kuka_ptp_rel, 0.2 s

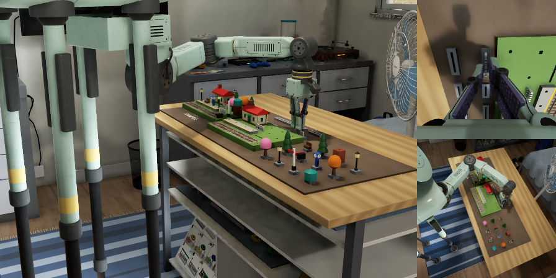R joints -24 96 85 105 83 93 27, 653 -235 56, 0 0 -100, -95 32 0, 10. Torso joints 618. Base. Camera -673 -1133 478, 68 67 -29, 70 -71 0

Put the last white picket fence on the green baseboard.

PTP_REL {A1 0.11, A2 -0.53, A3 0.72, A4 -0.06, A5 0.70, A6 -0.53, A7 0.06}
